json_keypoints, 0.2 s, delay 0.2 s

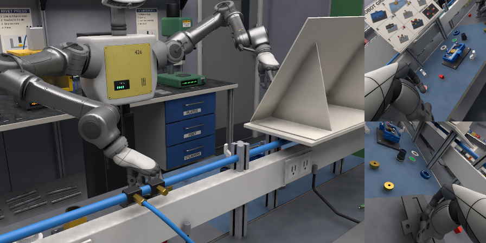R 698 -303 43, 0 0 -100, 70 71 1, 4, tips 18 37 122, 19 67 123, 7 48 70, -11 45 62. L 501 418 214, 0 0 -100, -94 34 0, 12, tips 16 -31 122, 18 -71 123, 7 -47 80, -11 -43 71. Camera 1452 -762 501, -76 59 -27, 62 79 -2
{"right": {"points": [697.6, -303.8, 163.0, 689.8, -311.9, 43.0, 706.5, -295.0, 43.1], "thumb": [17.5, 37.3, 121.8], "index": [18.5, 67.0, 123.0], "middle": [7.1, 47.6, 70.1], "ring": [-11.0, 44.8, 61.8]}, "left": {"points": [500.6, 417.6, 333.8, 486.1, 423.2, 213.7, 516.1, 412.2, 213.8], "thumb": [16.4, -30.9, 122.4], "index": [17.7, -71.4, 123.5], "middle": [6.6, -46.8, 80.1], "ring": [-10.7, -43.1, 70.8]}}

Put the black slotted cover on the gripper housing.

{"right": {"points": [697.8, -303.8, 174.6, 691.0, -310.5, 54.5, 705.1, -296.3, 54.6], "thumb": [19.6, 60.5, 111.8], "index": [23.2, 45.0, 111.1], "middle": [7.1, 48.6, 68.1], "ring": [-11.0, 47.2, 60.0]}, "left": {"points": [500.6, 417.5, 333.7, 486.1, 423.2, 213.6, 516.1, 412.2, 213.7], "thumb": [16.5, -30.5, 122.3], "index": [17.5, -71.3, 123.5], "middle": [6.2, -47.4, 80.0], "ring": [-10.8, -43.1, 70.4]}}
